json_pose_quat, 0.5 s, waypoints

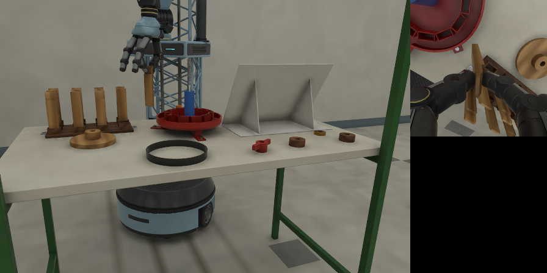R 566 287 986, 7 -1 -100, 99 -15 7, 3, tips 0 -15 176, 30 97 175, 0 11 178, -30 97 175. Base. Camera 1554 971 1063, -87 -40 -28, -42 91 2
{"arm": {"position": [0.566, 0.287, 0.986], "rotation": [0.026, 0.759, 0.650, 0.021], "gripper": 0.003, "thumb": [0.000, -0.015, 0.176], "index": [0.030, 0.097, 0.175], "middle": [0.000, 0.011, 0.178], "ring": [-0.030, 0.097, 0.175]}, "base": [0.000, 0.000, 0.000]}

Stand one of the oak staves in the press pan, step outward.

{"arm": {"position": [0.537, 0.345, 0.975], "rotation": [0.032, 0.918, 0.396, 0.011], "gripper": 0.000, "thumb": [0.000, -0.004, 0.172], "index": [0.030, 0.095, 0.176], "middle": [0.000, -0.007, 0.170], "ring": [-0.030, 0.094, 0.176]}}
